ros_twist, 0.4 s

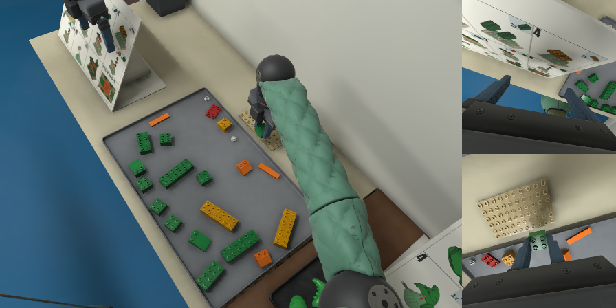R 865 22 846, -1 0 -100, -21 -98 0, 30. L 671 466 996, 0 0 -100, 0 -100 0, 110. Camera 383 -284 1594, 41 35 -84, 71 -70 5

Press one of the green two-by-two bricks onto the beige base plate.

right_twist: {linear: {x: 0.043, y: -0.001, z: -0.066}, angular: {x: -0.01, y: -0.01, z: 0.14}}
right_gripper: {position: 0.000}
left_twist: {linear: {x: 0.000, y: -0.001, z: 0.000}, angular: {x: 0.00, y: 0.00, z: 0.00}}
left_gripper: {position: 0.110}
